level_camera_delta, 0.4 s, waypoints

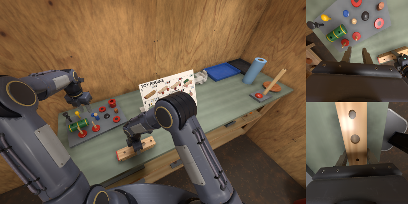R -97 742 331, 0 100 0, 43 0 -90, 56. L -378 552 466, 0 100 0, 100 0 -6, 33. Base. Camera 769, 0 72 69, 100 0 0

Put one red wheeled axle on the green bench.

R499484501500500500490 L500500500 B500500500
